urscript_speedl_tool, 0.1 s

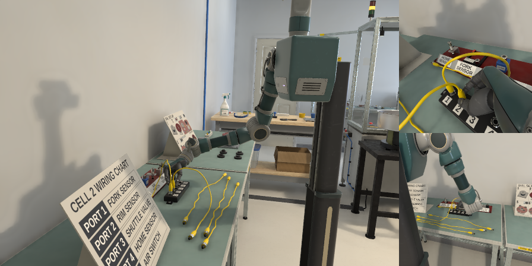R -100 483 1336, 12 69 -71, -99 4 -13, 0, tips 16 37 124, 17 60 125, 6 45 62, -10 43 56, -22 42 51. Base. Camera 535, 1 18 98, 100 -3 0

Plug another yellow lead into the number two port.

speedl(in_tool([0.018, -0.001, -0.010, 0.00, 0.00, 0.00]), a=5)
rq_move(255)
set_thumb([-0.012, -0.160, 0.110])
set_index([-0.033, 0.168, 0.120])
set_middle([0.000, 0.000, 0.000])
set_ring([0.000, 0.000, 0.000])
set_little([0.000, 0.000, 0.000])
set_base([0.000, 0.000, 0.00])
